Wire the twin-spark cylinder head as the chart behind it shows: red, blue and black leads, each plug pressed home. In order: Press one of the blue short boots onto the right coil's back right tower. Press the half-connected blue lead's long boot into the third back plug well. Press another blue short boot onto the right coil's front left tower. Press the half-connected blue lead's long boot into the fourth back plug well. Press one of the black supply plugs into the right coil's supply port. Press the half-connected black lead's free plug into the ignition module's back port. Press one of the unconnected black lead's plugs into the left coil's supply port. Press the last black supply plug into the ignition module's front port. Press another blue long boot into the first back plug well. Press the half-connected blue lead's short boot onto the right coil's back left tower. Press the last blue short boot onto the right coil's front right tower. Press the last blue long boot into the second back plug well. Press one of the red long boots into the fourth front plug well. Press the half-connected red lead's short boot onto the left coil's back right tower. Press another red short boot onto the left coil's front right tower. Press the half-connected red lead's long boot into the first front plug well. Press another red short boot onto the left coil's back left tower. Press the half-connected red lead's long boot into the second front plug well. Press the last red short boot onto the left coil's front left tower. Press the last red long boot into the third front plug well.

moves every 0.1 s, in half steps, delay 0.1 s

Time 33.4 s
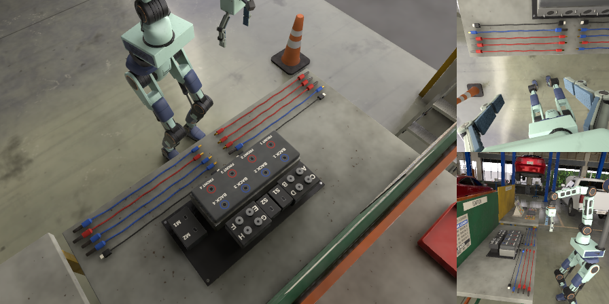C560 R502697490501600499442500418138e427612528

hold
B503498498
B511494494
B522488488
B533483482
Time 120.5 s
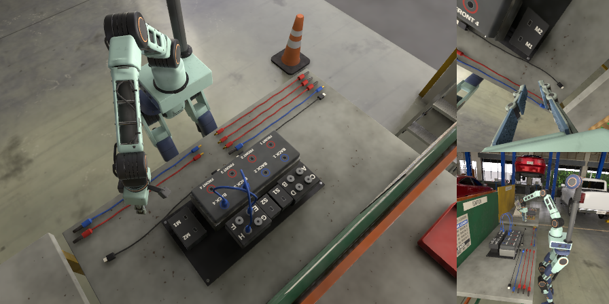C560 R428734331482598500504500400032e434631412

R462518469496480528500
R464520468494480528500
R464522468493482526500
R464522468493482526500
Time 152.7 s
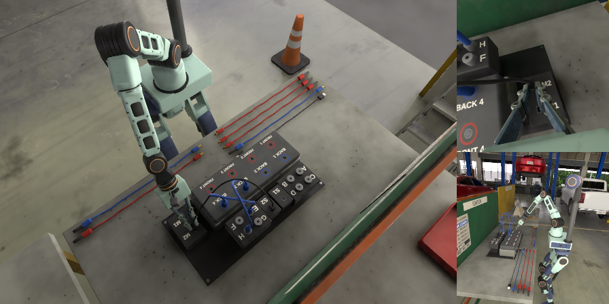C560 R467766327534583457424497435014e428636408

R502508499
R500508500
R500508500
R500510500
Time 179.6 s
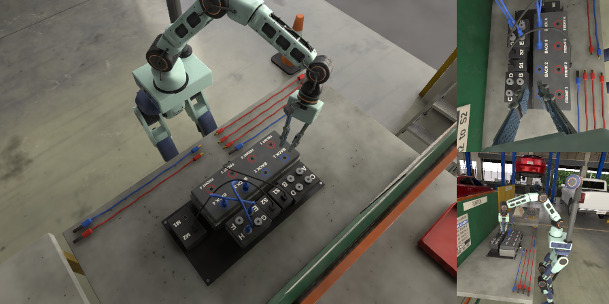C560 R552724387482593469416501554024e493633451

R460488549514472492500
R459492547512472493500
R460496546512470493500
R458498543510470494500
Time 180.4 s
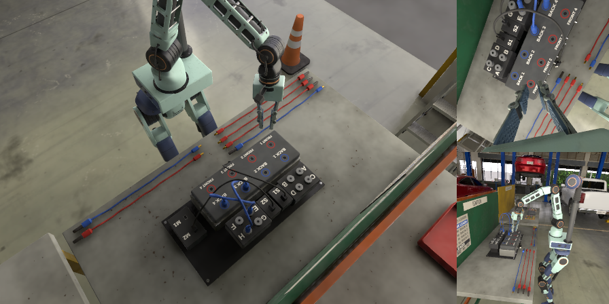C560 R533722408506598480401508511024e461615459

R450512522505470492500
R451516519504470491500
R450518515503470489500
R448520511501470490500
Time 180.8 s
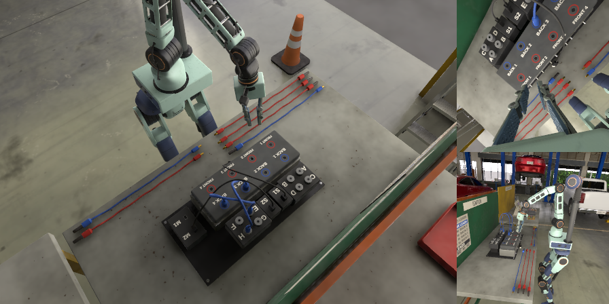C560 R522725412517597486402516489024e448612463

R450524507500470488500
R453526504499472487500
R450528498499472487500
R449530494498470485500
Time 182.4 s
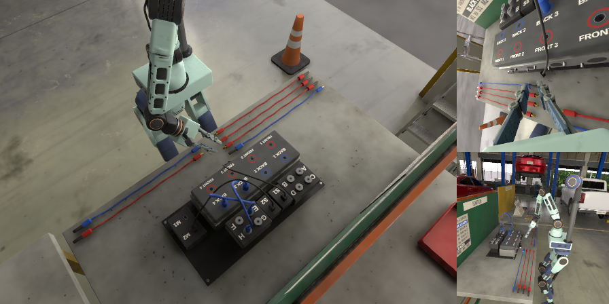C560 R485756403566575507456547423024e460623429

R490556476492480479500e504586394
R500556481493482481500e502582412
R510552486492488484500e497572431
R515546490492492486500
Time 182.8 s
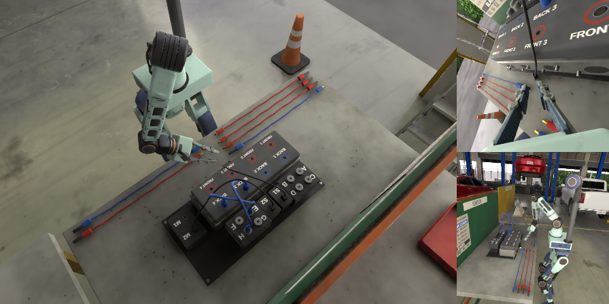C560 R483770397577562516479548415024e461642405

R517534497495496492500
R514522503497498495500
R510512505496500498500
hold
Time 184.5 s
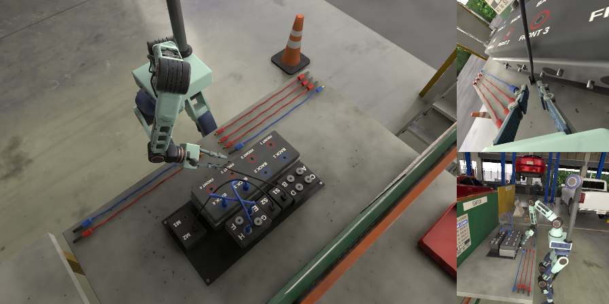C560 R490780397580557517488543411024e462655396

R508506502499498498500
R510506501
R508506502
R508506502
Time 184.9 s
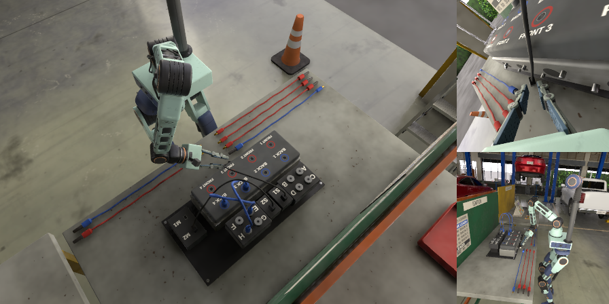C560 R492782397581557517490542410024e463656395

R508506502498498501500
R508506502
R508506502
R510506501
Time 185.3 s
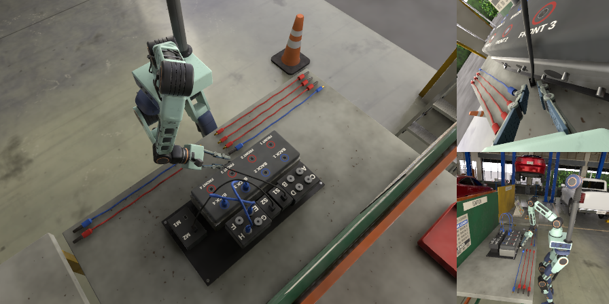C560 R494783398580557518490542410024e464657395

R508506502
R507506503
hold
hold
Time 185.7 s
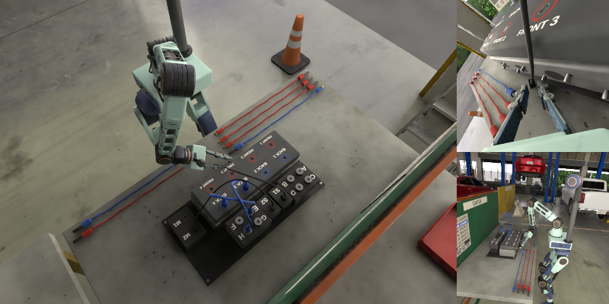C560 R496785398580557518490542410024e465658395

hold
R500500500500500500483
hold
hold
hold
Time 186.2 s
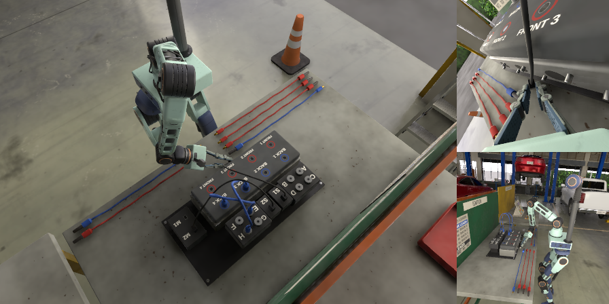C560 R496785398580557518490542410015e465658395

R500500500
hold
hold
hold
hold
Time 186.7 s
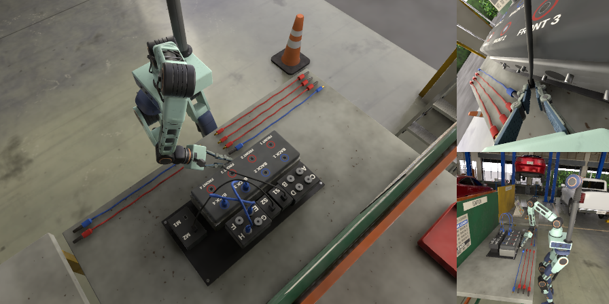C560 R496785398580557518490542410014e465658395

hold
R494494501
R485486507
R476478508499504503500
R470472505500506507500
R463464502500506512500
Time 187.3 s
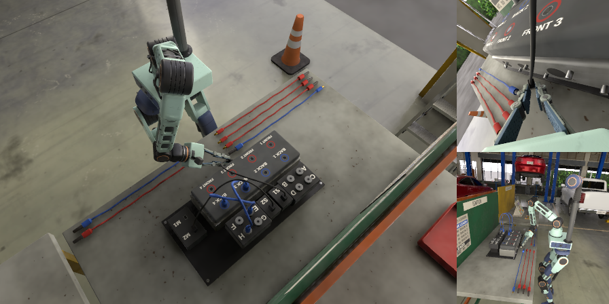C560 R493782399580558516489541410014e464655396

R458456498501508513500e494442544
R458450489501512516500e495436553
R460450480499512517500e491434557
R461452475499512517500e489438561
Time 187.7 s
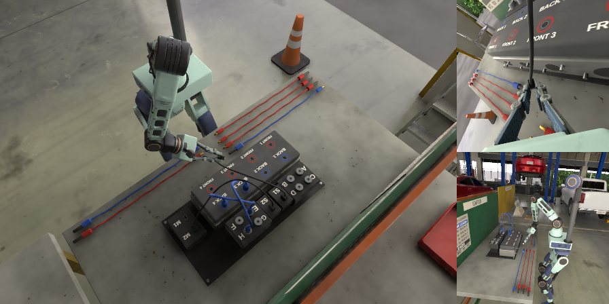C560 R486774399575564512480540411014e462642405

R463454471499514517500e490444563
R465456467497514518500
R468458464498514520500
R468460461497514518500
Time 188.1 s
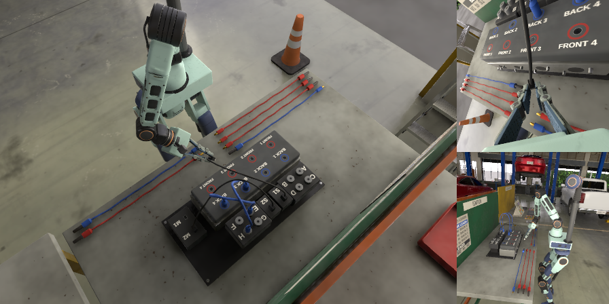C560 R477763394567574504466535413014e460629419

R467462459497514518500
R468464456496514517500
R469468454496514517500
R468472452496514517500
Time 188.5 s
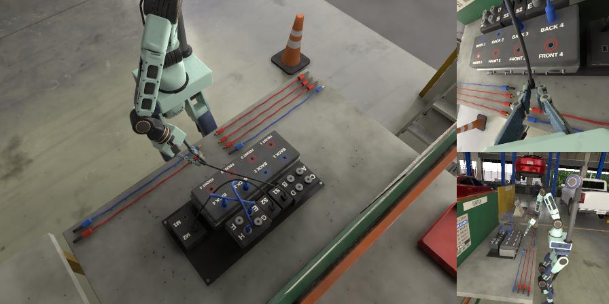C560 R469754384555584495451527417014e457622431

R468476449495512515500
R468480445492512514500e508498509
R468486445492512514500
R472492444491514513500
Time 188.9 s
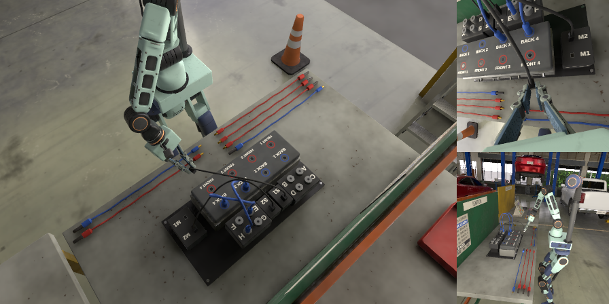C560 R462748374545588488441519421014e457620435

R476496442490514511500
R479500440490514511500
R482504441490514511500
R489512441489512509500
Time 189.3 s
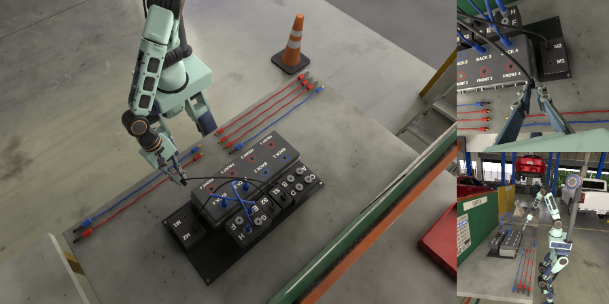C560 R455747360534591478431508428014e460622433

R498518440488512507500
R504528443490512506500e530526469
R509536450492512505500
R512540462492508503500
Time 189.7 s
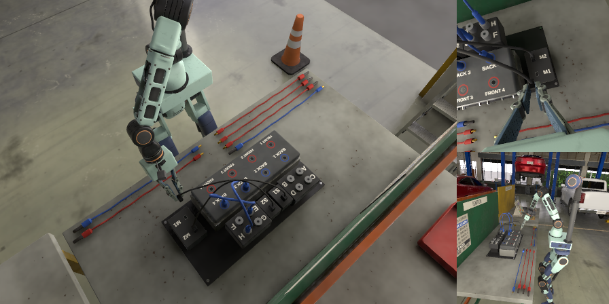C560 R454751347526591469425498434014e465626427

R510540475494506501500
R508538483
R507534489498502501500
R503524493
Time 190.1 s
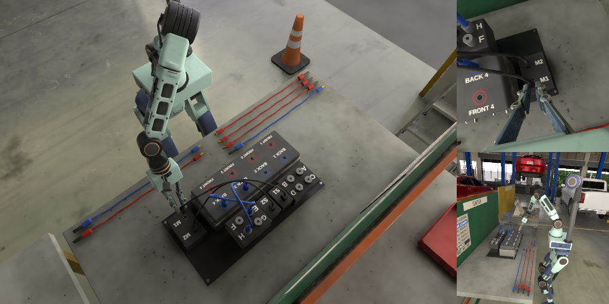C560 R457760341522591464422495438014e468632420

R501516497
R499508498
R500504500
hold
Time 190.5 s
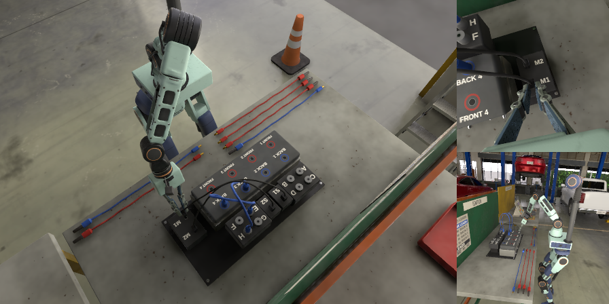C560 R457764339522591464422494438014e469634417

hold
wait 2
R502504499495500496500
R502508499491498494500
R499510498493498493500
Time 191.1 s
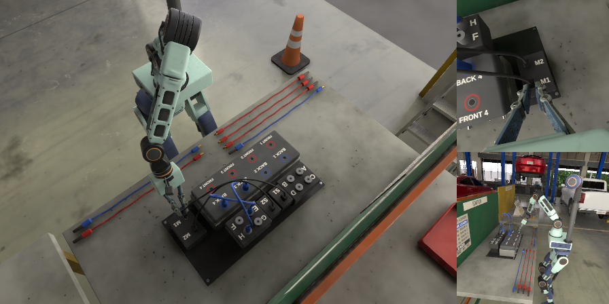C560 R457764339523590462422494438014e468634417

R499510498494498494500
R499508498
R500502500499500498500
R500500500
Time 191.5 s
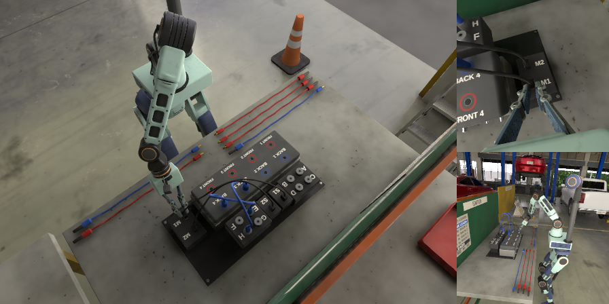C560 R457767339527587459422494437014e466635415

hold
hold
hold
hold
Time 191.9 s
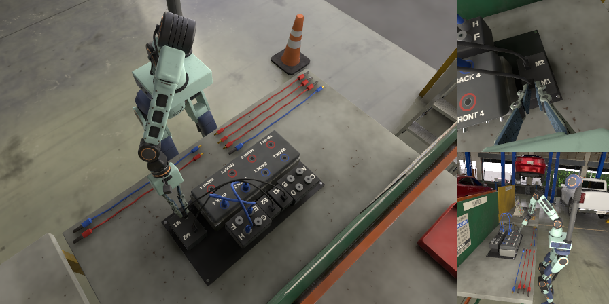C560 R457767339527587459422495437014e466635415

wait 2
R500502500
R501506502
R501508502
R500510500
R500510500
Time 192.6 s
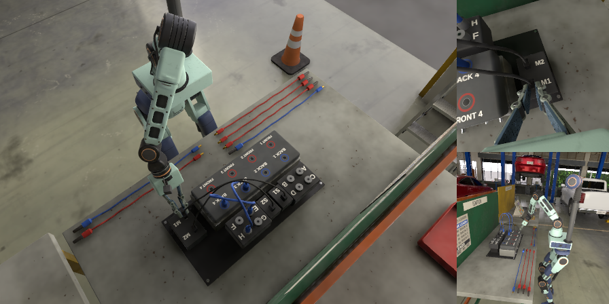C560 R457768339527587458422495438014e466635414

R500512500
R500514500
R498514501
R498516501
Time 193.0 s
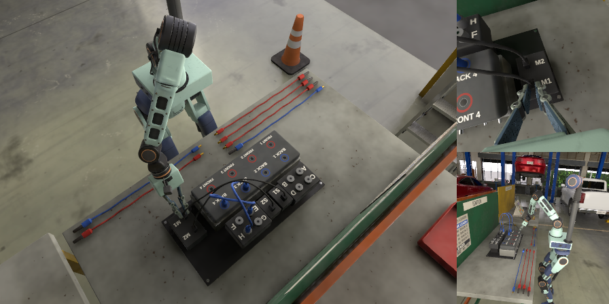C560 R457769339528586458422494438014e466636413

R500518500
R500520500
R500524500
R500526500
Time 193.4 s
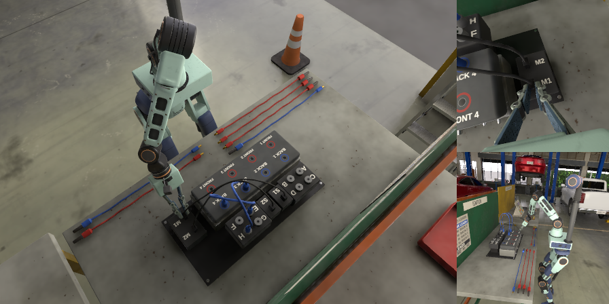C560 R457770339528586458422495438014e466637412

R500524500
R501502497500500500500
R500502500501500502500
hold
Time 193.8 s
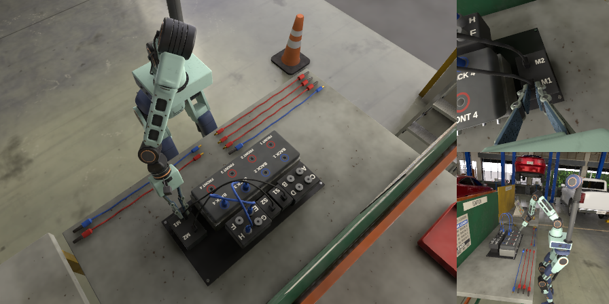C560 R457770339528586458422495437014e466637412

hold
hold
hold
R500500500501500502500
R500498500
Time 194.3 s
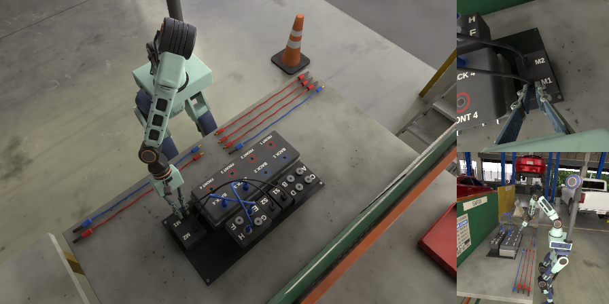C560 R457770339528586458422494437014e466637412

R498496501
hold
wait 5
R498498501500500500514
R498500501500500500511
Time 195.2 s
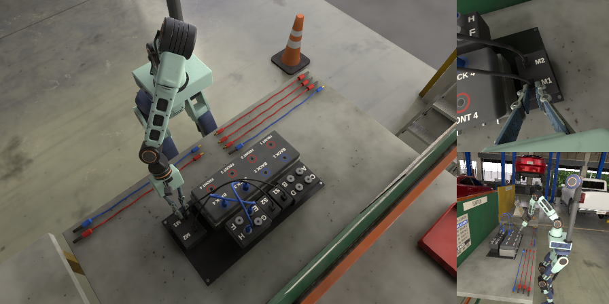C560 R457770339527587458422494437014e466637413

hold
R501500502
R499492506
R494482509
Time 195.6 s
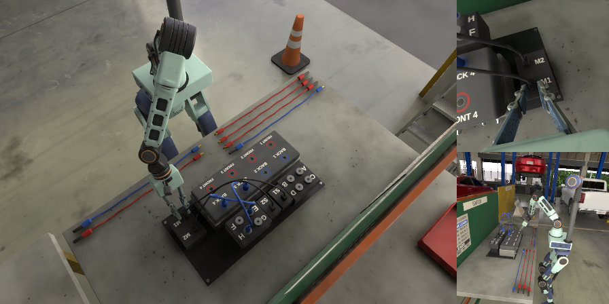C560 R457770339527587458422494437025e466637413

R488468515
R484460519
R480458522
R479460523
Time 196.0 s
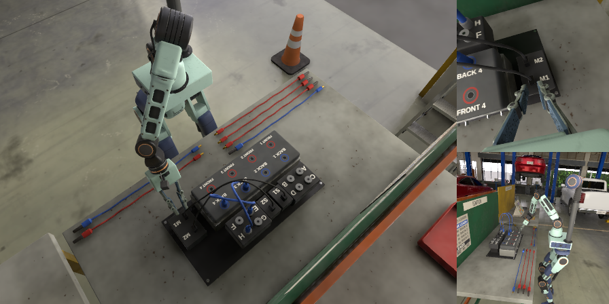C560 R455764342527587458422494437025e463632418

R479462523
R480464524
R482472521
R488482515
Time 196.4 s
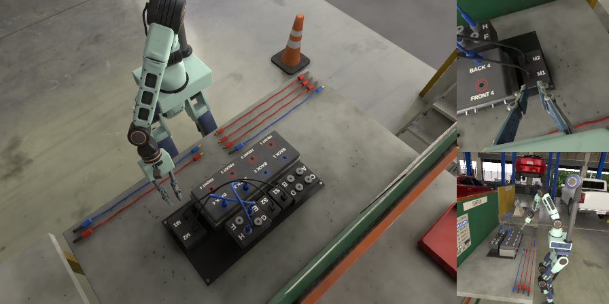C560 R450755347527587458422494437025e459625425

R493492507
hold
hold
hold
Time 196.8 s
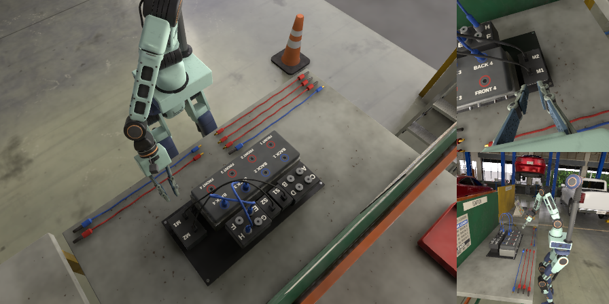C560 R448752349527587458422494437025e457623428

R500486512507496503503
R499472524511492507500
R500460538516486511500
R503454550520482513500
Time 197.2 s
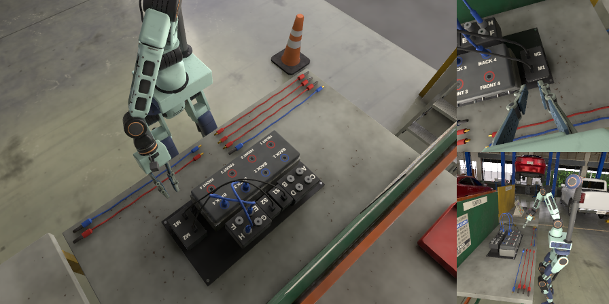C560 R448748353526590464425495434028e457622431

R506452555521480518500e513482551
R512456556521478518500e515486550
R519464554521478518500
R523468552519478519500
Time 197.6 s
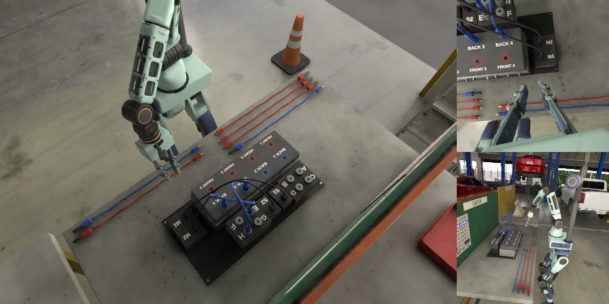C560 R449739364520596479435497424028e459617443

R527472554517478520500
R532478555517476520500
R537484555515476521500
R539486556514476522500
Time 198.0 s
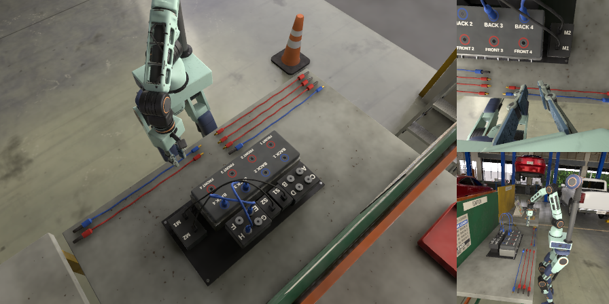C560 R454732375508600494449499414028e459615451

R541488555511474521500e516498530
R544492552510474520500e521502527
R548496550508474521500e524504523
R549498548508474521500e527506521
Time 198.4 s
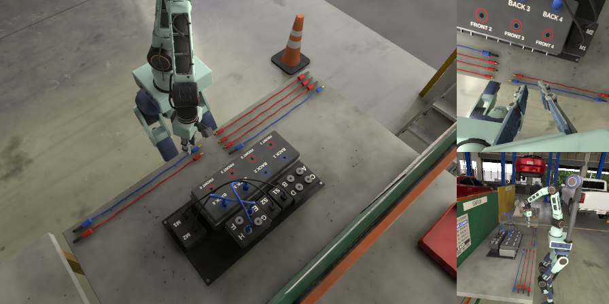C560 R464729387490599503469499405028e462615458

R547502546507476522500e533508519
R546506544507476522500e537512522
R545508542504474521500e540514522
R543510539503474520500e542516526
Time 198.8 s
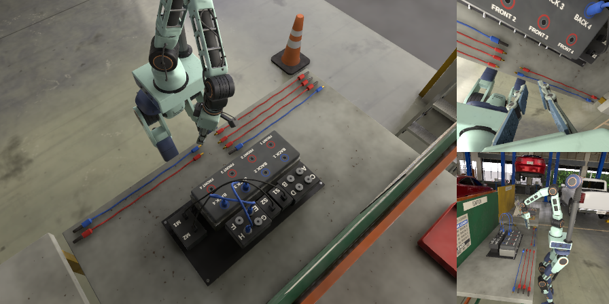C560 R474729397472596503488500401028e469616463

R543510539503474520500
R544510536501474521500
R545514538499474522500
R544518536498474520500
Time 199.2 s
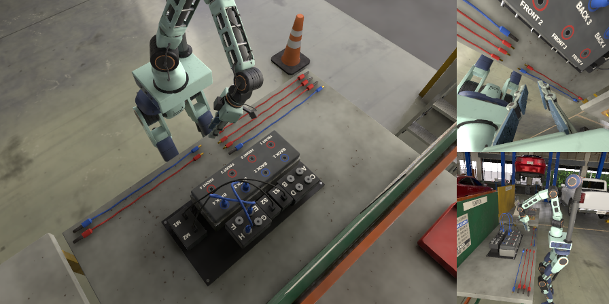C560 R484731404457590497508500400028e478620469

R543520535497474521500
R543522532496474519500
R542526530496474519500
R542530530496474519500e547542546
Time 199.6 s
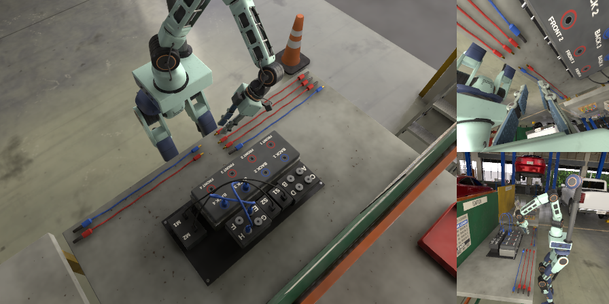C560 R493735411445582485527500404028e488627476

R540536529493474519500
R540542527490474518500
R537550522490474518500
R536558520492474517500
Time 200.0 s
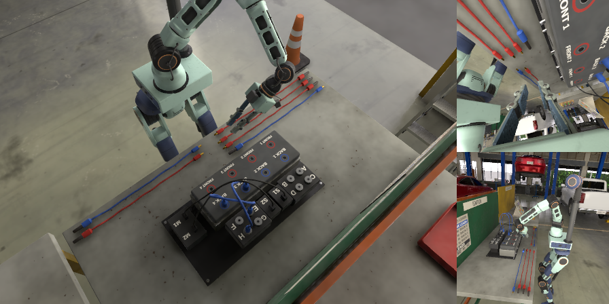C560 R503743416438572468546500411028e499637486

R532568518491474515500
R528576515490476514500
R520574509490482511500e538574538
R510566505494488506500e530564529
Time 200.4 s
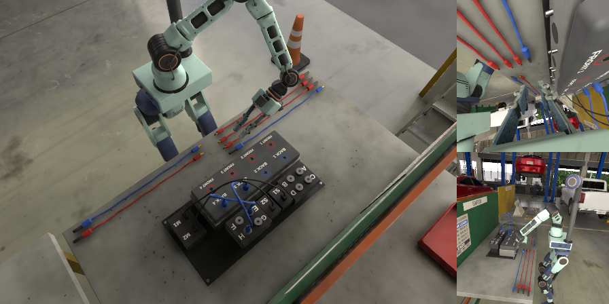C560 R509756419437562454560501420028e509652495

R507556503497492502500
R503546501498496501500
R502534499
R502524499
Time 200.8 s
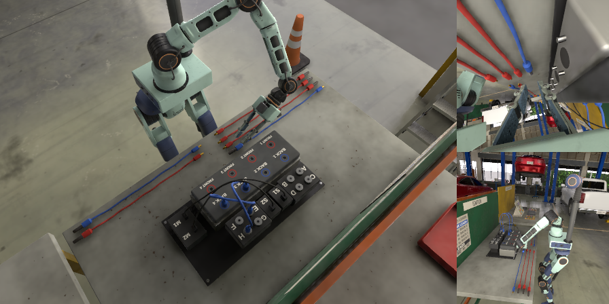C560 R511769420438558447565501424028e515665499

R500512500
hold
hold
hold
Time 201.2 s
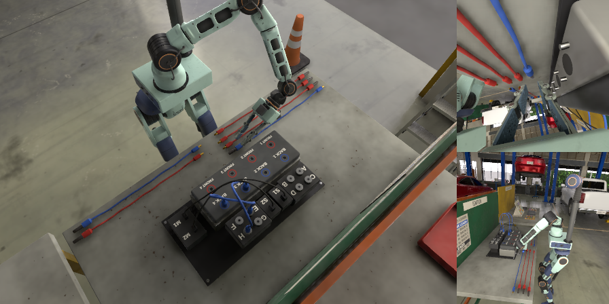C560 R511772420438558448565501424028e516667499

R500504500
R497512499500498500500
R497522499
R496526500
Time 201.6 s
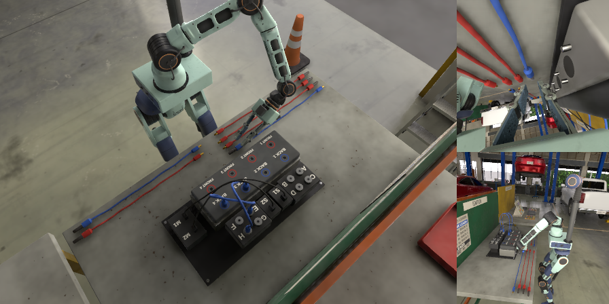C560 R511773420438558447565501424028e516667499

R496528498
R498528497
R499524498
R498518501
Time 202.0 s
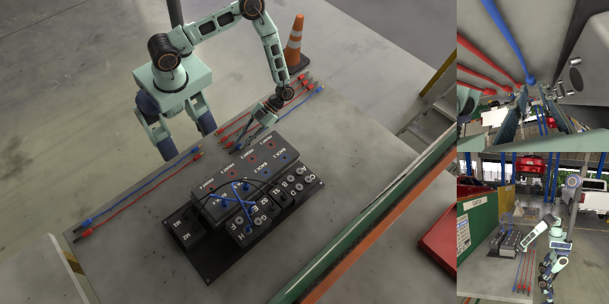C560 R510779419438558447565501424028e518672498

R497514499
R499512498
R500506500
hold
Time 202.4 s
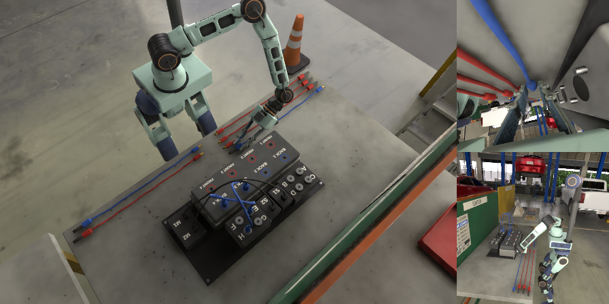C560 R510782419438558447565501424028e519674498

hold
hold
R500500500500498500482
hold
hold
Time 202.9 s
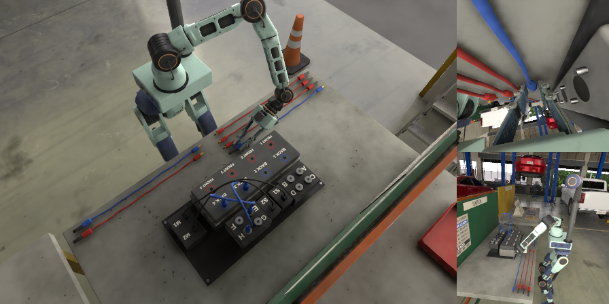C560 R510782419439558447566501425027e519674498

hold
hold
hold
hold
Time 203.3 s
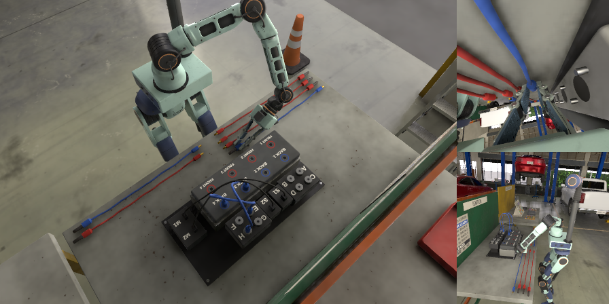C560 R510782419439558447566501425020e519674498

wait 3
R500488500
R500476500
R500462500501502497500e486468504
R501450497502502496500e482458502
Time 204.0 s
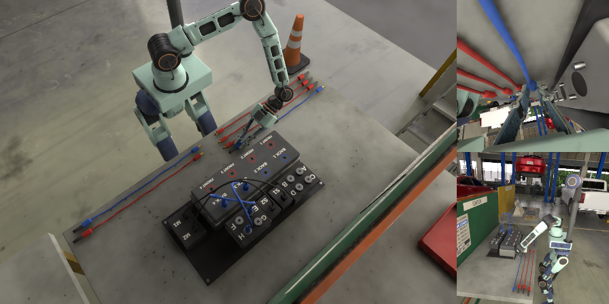C560 R510781419439558447566501425020e518672498

R501438497504504495500
R502430496506506494500
R501424494508508490500
R502424492510510489500
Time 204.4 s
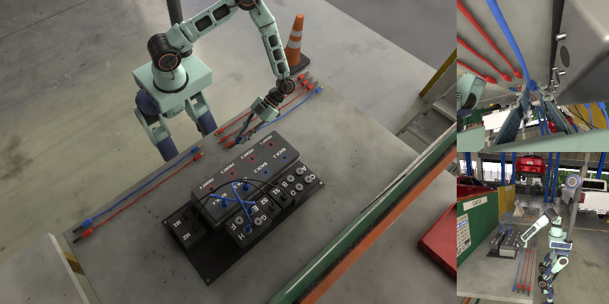C560 R510767419440563450564500423020e513660497

R504424491512512485500
R507426489513514483500e456430464
R507428489513518480500e453436463
R510432489515518479500
